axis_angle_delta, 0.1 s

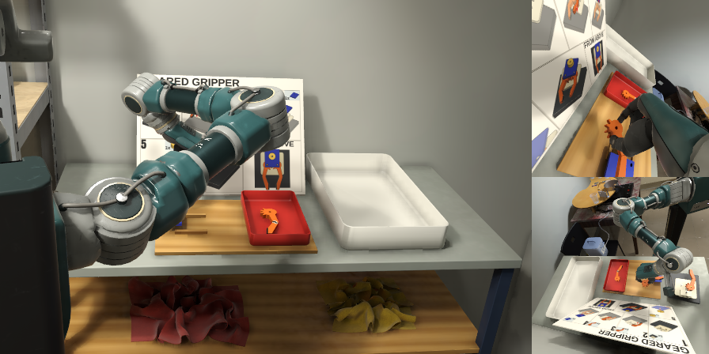R 475 -448 95, 0 -2 -100, -40 -91 2, 15, tips 15 25 124, 15 66 125, 7 44 64, -10 41 57, -22 41 52. Base. Camera -683 12 656, 80 -44 -41, -46 -89 7

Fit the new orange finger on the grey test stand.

position: 1.6 5.5 0.6; rotation: 0.00 0.00 1.00 23.5; gripper: 0.0; thumb: 0.1 0.9 -0.2; index: 0.1 -0.7 -0.2; middle: 0.0 0.1 0.0; ring: 0.0 0.0 0.0; little: 0.0 0.1 -0.1
base: 0.0 0.0 0.0
